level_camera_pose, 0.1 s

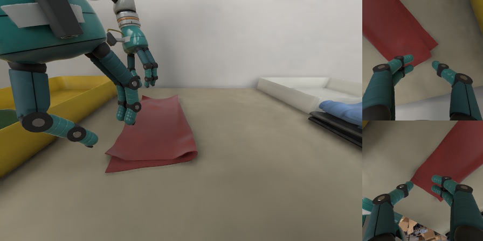R -104 91 157, 13 98 13, 58 -18 80, 37, tips 0 -28 145, 12 27 147, -12 26 147. L -120 90 425, 15 98 -11, -78 19 60, 37, tips 0 28 146, 12 -26 147, -12 -26 146. Base. Head 0 29. Camera 154, 0 48 88, 100 0 0
R474523289513598513558482580037t500500500i500500500m500500500 L470523356515598489422519560037t500500500i500500500m500500500 B500500500 E500500

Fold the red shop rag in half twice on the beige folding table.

R474523288515598514567480571037t500499500m500501500 L469523357516598487424520561037
